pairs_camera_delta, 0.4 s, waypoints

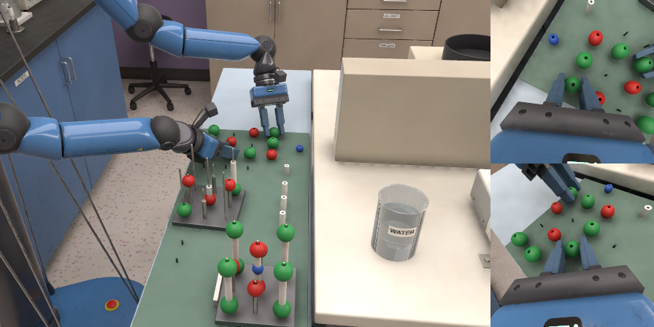R -43 -34 1256, 62 15 77, 67 41 -62, 30. L 77 -87 1329, 14 99 0, -98 14 -17, 30. Base. Camera 714, -2 -82 -57

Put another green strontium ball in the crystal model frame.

R: position x=+0 y=-18 z=-14 rotation rx=+0.0 ry=+0.0 rz=+0.1 grip=-9 | L: position x=-1 y=-16 z=-12 rotation rx=+0.1 ry=+0.0 rz=+0.0 grip=-8 | base forward=+0 left=+0 turn_left=+0.0
